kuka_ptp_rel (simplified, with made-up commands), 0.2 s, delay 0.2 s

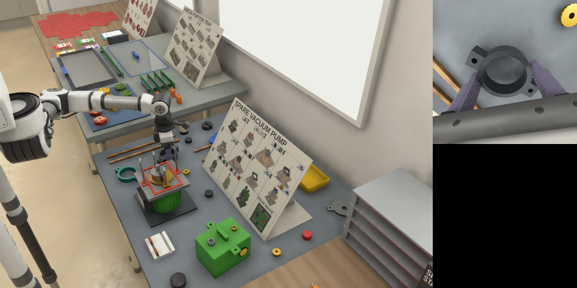R joints -78 77 98 106 105 86 165, 677 186 36, 0 0 -100, -25 -97 0, 76. Torso joints 683. Base. Camera 314 -945 953, 36 71 -60, 88 -48 -3

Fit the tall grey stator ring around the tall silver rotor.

PTP_REL {A1 -0.05, A2 1.87, A3 -4.72, A4 1.22, A5 -3.22, A6 3.94, A7 -5.89}
GRIP(65.8)
SET_torso({t1 0.8})
